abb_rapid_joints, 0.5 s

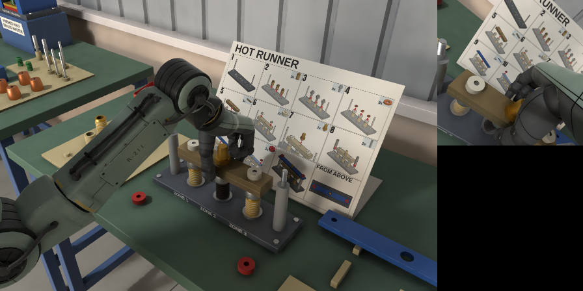R joints -25 0 121 8 -85 -12, 482 240 106, 0 0 -100, 78 63 0, 59, tips 20 17 149, 31 95 150, 8 96 150, -13 49 80. Torso joints 704. Base. Camera 341 -407 597, 16 81 -56, 98 -20 -1
MoveAbsJ [-24.8,0.1,121.0,8.5,-84.8,-12.0], vmax, fine, tool0;
g_MoveTo 59.2;
Set_thumb [19.5,17.2,148.6];
Set_index [30.6,95.4,150.1];
Set_middle [8.0,95.6,149.7];
Set_ring [-13.4,48.5,79.9];
Set_torso [703.9];
Set_base [0.0,0.0,0.0];

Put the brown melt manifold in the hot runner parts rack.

MoveAbsJ [-24.9,0.1,121.2,8.3,-84.9,-11.9], vmax, fine, tool0;
g_MoveTo 26.1;
Set_thumb [19.5,20.3,148.8];
Set_index [30.6,74.6,150.2];
Set_middle [8.0,74.5,149.8];
Set_ring [-13.4,48.8,80.0];
Set_base [0.2,0.0,0.0];
